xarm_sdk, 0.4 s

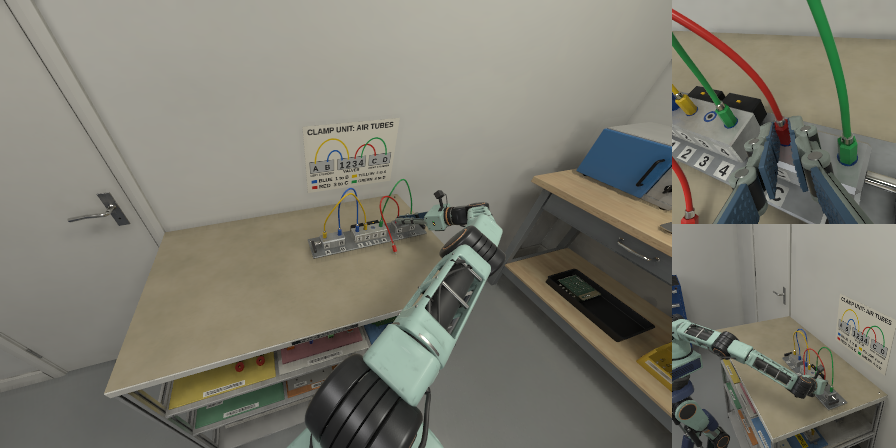R 418 -631 945, 85 17 -50, 20 -98 1, 12. Base. Head -40 39. Camera -14 79 1553, 60 -50 -63, -64 -77 0
arm.set_servo_cartesian([417.9, -631.5, 945.1, 179.2, -60.2, 12.1])
arm.set_gripper_position(76)
base.move(0.0, 0.0, 0.0)
head.move(-40.0, 38.7)

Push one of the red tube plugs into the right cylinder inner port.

arm.set_servo_cartesian([417.8, -631.5, 947.0, 178.4, -60.5, 12.8])
arm.set_gripper_position(140)
base.move(-0.1, 0.2, 0.0)
